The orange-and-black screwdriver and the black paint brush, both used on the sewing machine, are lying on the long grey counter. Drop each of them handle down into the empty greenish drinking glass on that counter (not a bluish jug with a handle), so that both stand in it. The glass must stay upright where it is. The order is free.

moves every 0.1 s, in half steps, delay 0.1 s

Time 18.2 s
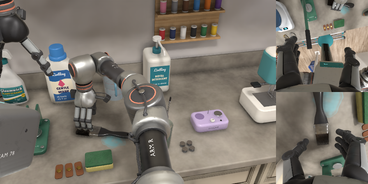C535 R451671451500600500481500402075t500453645i523546647m500546646r477545646e504607388 L423585405499600501599501488126t500576645i523426647m500426647r477426647e351565387

R499502498
hold
hold
R500512500
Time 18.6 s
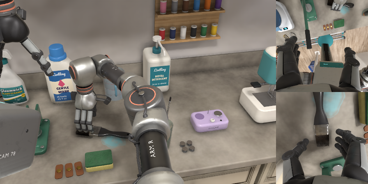C535 R451671451500600500482500402075t500453645i523546647m500546646r477545646e504607388 L423585405499600501599501489126t500576645i523426647m500426647r477426647e351565387

R500526500
R500540500
R498544501
R498534501
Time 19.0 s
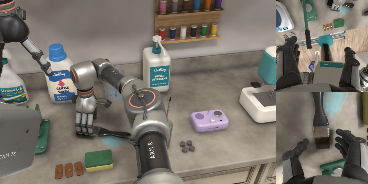C535 R451678451500600500482500402075t500453645i523546647m500546646r477545646e504611388 L423585405499600501599501489126t500576645i523426647m500426647r477426647e351565387

R500524500
hold
R500502500
hold
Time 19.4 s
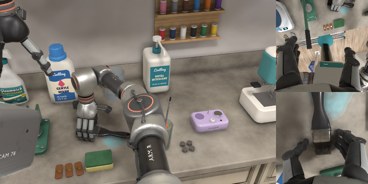C535 R451682451500600500482500402075t500453645i523546647m500546646r477545646e503613388 L423585405499600501599501488126t500576645i523426647m500426647r477426647e351565387

hold
Rt500506500i500495500m500494500r500494500
Rt500511500i500489500m500489500r500488500
Rt500512500i500488500m500488500r500488500
Rt500512500i500488500m500488500r500488500
Rt500512500i500488500m500488500r500488500
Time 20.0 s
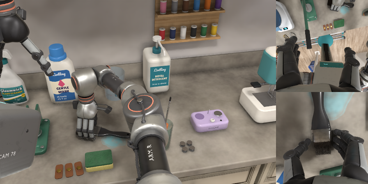C535 R451682451500600500482500402056t500462645i523536647m500536646r477535646e503613388 L423585405499600501599501488126t500576645i523426647m500426647r477426647e351565387

Rt500508500i500493500m500493500r500494500
Rt500508498i500496499m500497499
Rt500520494i500492498m500492498r500492498
Rt500531488i500486496m500486496r500486496
